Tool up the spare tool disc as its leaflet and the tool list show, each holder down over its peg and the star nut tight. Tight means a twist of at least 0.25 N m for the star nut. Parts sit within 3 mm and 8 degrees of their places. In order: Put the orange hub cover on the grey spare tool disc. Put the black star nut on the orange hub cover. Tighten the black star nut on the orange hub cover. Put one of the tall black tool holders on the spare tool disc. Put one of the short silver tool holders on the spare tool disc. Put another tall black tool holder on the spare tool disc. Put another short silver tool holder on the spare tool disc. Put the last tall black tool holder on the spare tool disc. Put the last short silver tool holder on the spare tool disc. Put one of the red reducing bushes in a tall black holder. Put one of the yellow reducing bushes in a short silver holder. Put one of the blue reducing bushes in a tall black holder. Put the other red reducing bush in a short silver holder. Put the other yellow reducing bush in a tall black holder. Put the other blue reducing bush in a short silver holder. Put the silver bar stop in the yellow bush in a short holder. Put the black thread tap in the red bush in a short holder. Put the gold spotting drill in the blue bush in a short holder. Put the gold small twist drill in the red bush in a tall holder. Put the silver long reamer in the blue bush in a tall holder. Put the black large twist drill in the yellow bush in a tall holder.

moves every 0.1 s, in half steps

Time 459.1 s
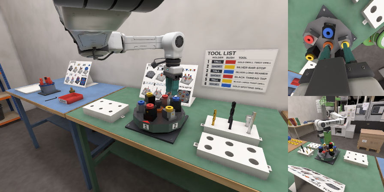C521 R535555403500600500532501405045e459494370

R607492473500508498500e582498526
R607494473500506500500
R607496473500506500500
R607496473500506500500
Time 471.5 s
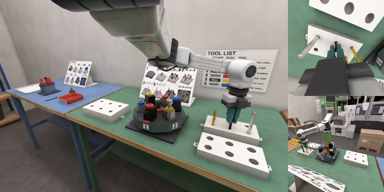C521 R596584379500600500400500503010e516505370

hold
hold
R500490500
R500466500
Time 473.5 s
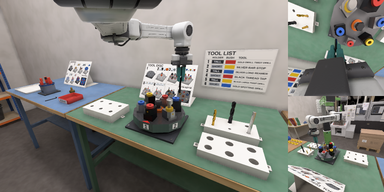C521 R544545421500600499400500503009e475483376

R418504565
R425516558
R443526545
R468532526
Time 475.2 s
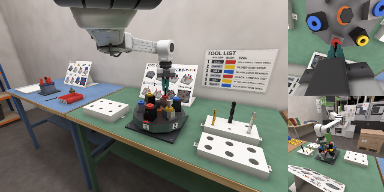C521 R529563433500600500400500503009e472492374

R500510498
hold
hold
R500500500
hold
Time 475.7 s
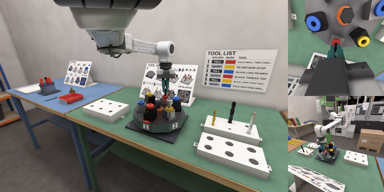C521 R529564433500600500400500503009e472493374

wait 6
R500500500500500500516
hold
hold
hold
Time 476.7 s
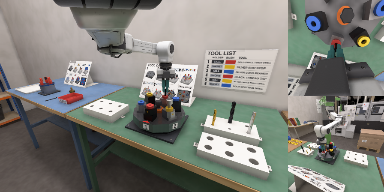C521 R529564433500600500400500503009e472493374

hold
hold
R500492500
R500472498
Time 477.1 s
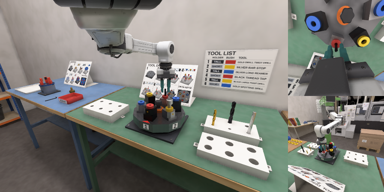C521 R529563433500600500400500503025e472493374

R505454495500498500500
R520454488500490500500
R539464479500482500503
R558482470500472500500
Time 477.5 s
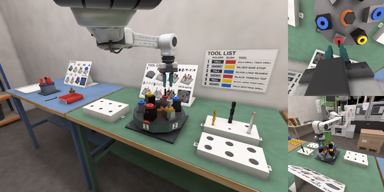C521 R533555430500600500400500496025e472489375

R567496464500466500500
R572508461500464500500e542502509
R574514461500462500500e544504507
R574518461500462500500e545510504
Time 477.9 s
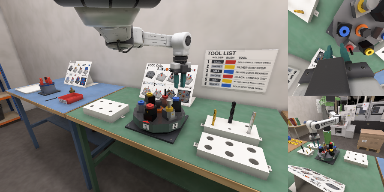C521 R548555422500600500405500469028e480489376

R572522461500464500500e549516504
R572522461500464500500e551516501
R574524461500464500500e553516499
R573526463500464500500e559518498
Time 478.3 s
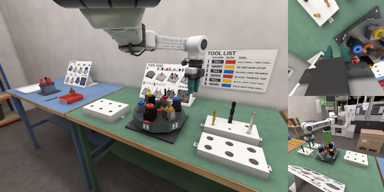C521 R562560415500600500415500447028e491493376

R572530461500462500500e560518496
R572532461500462500500
R572538461500464500500
R567544464500468500500
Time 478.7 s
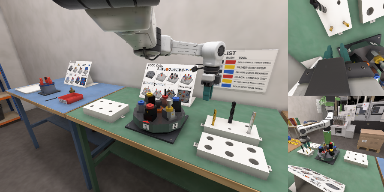C521 R580568405500600500436500423028e505497375

R556550470502472500500
R535544482502482498500
R515534491500492498500
R504518497
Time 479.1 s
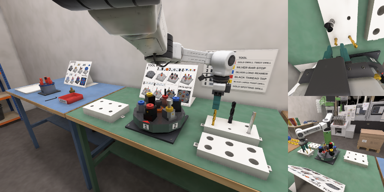C521 R588577401500600500448500415028e512503372

hold
hold
hold
hold
R500516500
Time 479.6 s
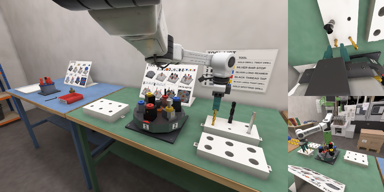C521 R589578401501600500448500415028e513503372

R500532502
R500536500
R500528500
R500516500e506500499
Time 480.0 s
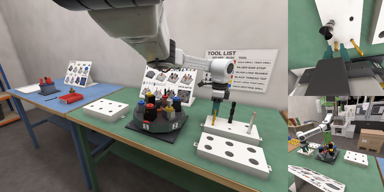C521 R588585401500600500447500415028e514507370

hold
hold
R500498500500500500472
hold
hold
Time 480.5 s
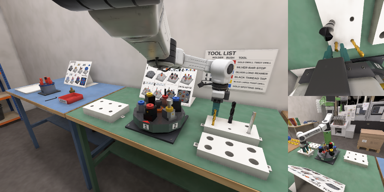C521 R589586401500600500447500415023e515506370

hold
hold
hold
R500496500
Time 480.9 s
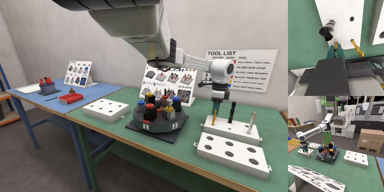C521 R589586401500600500447500415011e515506370

R500474500
R500448500
R496428501
R490420500
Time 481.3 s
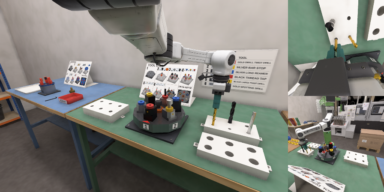C521 R588574401501600500447501415011e512502372

R468416504
R444418508e437454521
R422428510
R410440510
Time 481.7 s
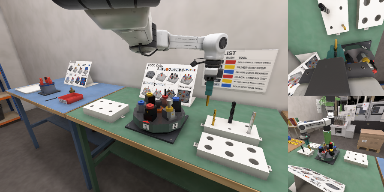C521 R575557403501600501447501415011e499493376

R402452511
R399460514
R395466514e403478493
R395470512
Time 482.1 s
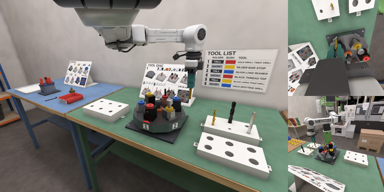C521 R553549406501600500447501415011e478489376

R395472512
R395476514
R393480515e414486472
R393482513e415484468
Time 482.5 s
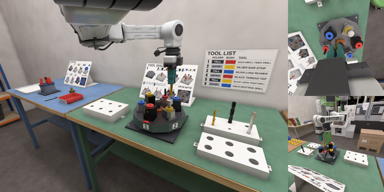C521 R530544409501600500447501415011e459486371

R393484513e418490464
R393490515e426492462
R391498515
R395510512
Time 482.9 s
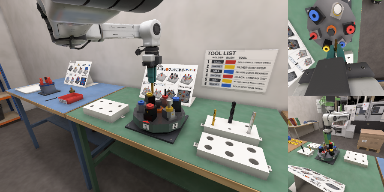C521 R509543411501600500447500415011e442485363

R410528510
R432542508
R463544507
R486538502e497516494
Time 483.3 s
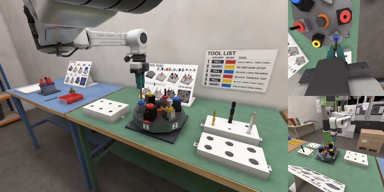C521 R494552413501600500447500415011e434490356

R500520500e500506498
R502506500
hold
hold
R500506498
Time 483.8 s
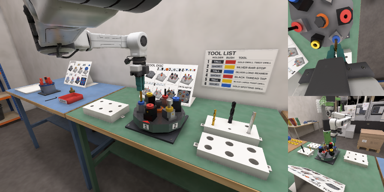C521 R494553413500600500447500415011e434490356

R500514498
R500522500
R500526500
R500534500
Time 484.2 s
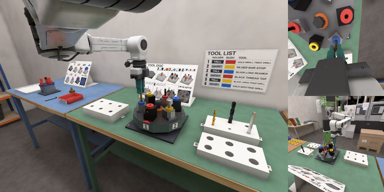C521 R494558413500600500447500415011e435493356

R500538500
R500532500
R500522500
Re500498500
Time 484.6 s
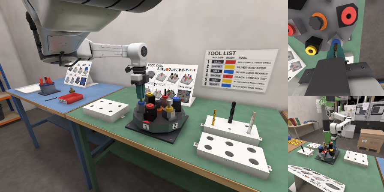C521 R494565413500600500447500415011e435497355

hold
hold
hold
R500500500
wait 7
R500500500500500500516
hold
hold
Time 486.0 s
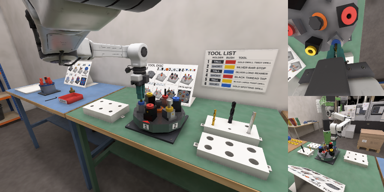C521 R494565413501600500447500415011e435496356

hold
hold
hold
hold
hold
